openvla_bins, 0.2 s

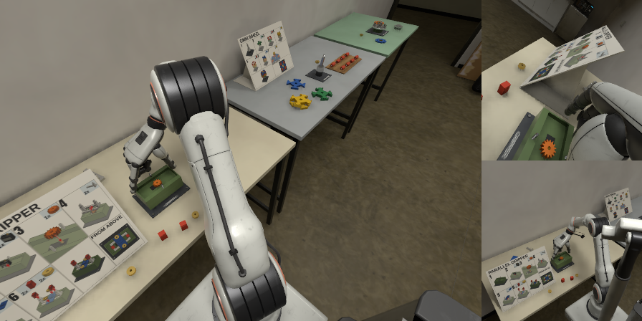R -316 59 828, -2 70 72, -70 50 -51, 98, tips 21 -15 175, 22 147 177, 9 62 105, -14 57 94, -30 55 84. Base. Camera 756, 0 -67 -74

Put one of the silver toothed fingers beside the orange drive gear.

128 128 128 128 128 128 186 128 128 128 128 128 128 128 128 128 128 128 128 128 128 128 128 128 128
